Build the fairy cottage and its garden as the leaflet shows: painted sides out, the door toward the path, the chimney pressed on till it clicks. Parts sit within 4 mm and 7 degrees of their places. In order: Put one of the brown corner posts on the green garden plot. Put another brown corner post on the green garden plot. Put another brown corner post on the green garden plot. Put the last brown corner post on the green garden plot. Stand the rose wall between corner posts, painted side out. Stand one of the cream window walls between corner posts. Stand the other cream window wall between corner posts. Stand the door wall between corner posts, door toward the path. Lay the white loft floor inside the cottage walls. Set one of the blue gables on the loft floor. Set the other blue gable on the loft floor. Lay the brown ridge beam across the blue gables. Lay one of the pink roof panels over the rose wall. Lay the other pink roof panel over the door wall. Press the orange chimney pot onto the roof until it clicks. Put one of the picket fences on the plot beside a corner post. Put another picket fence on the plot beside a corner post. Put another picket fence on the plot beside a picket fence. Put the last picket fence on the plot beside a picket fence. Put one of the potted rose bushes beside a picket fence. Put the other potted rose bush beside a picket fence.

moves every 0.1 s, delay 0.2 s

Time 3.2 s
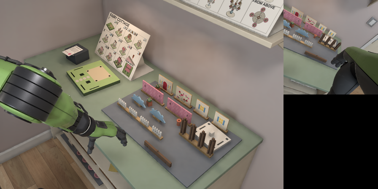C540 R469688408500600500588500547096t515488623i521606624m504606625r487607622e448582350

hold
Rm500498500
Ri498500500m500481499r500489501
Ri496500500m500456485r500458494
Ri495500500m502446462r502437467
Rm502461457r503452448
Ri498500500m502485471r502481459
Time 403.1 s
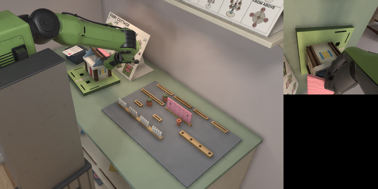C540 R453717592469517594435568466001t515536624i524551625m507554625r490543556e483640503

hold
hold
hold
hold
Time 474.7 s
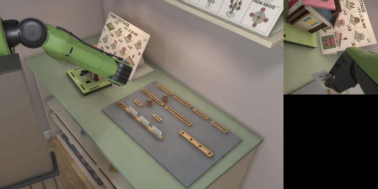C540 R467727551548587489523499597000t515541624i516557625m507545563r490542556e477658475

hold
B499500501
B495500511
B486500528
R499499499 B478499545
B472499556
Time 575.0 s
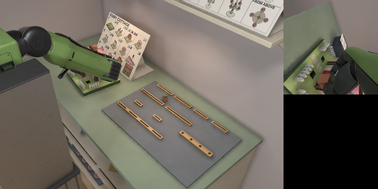C540 R417726569551580530443506582010t515528624i515562625m507544563r490542556e466667492

R503511517501501503500
R503511515501501503500
R503511514501501502500
R503512513501501502500
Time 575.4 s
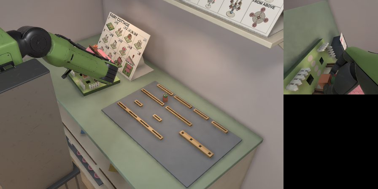C540 R418731577548582532443501582010t515528624i515562625m507544563r490542556e462671493

R503513511500501502500
R502515508500501502500
R501516505499500501500
R500516501499500501500
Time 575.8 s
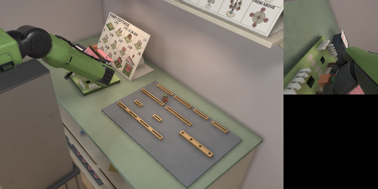C540 R419737582546583532444499583010t515528624i515562625m507544563r490542556e458674493

R500513500499500501500
R500508500
hold
hold
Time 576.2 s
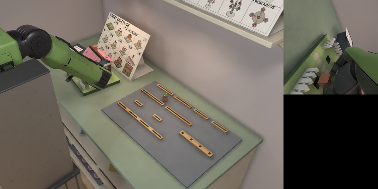C540 R419743583544584530444500583010t515528624i515562625m507544563r490542556e454677493

hold
R501500499
R502501499500499499500
R502502499
R502503500
R501504500
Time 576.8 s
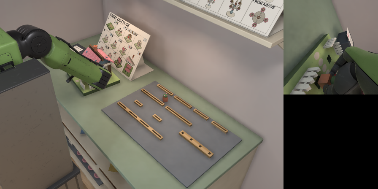C540 R420744583544584530443500582010t515528624i515562625m507544563r490542556e454677493

R499504500
R499504500500500500500
R500504500
R500504500500500500500
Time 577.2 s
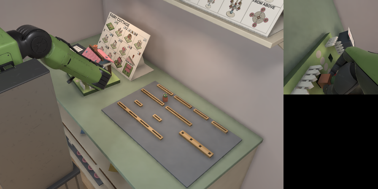C540 R420746583544584530443501582010t515528624i515562625m507544563r490542556e453678492

hold
hold
R500500500
hold
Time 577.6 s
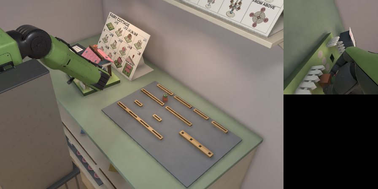C540 R420747582544584530443501582010t515528624i515562625m507544563r490542556e452679492

hold
R499500500500500501500
R500502500t500512497m500501499r499501500
R500503500
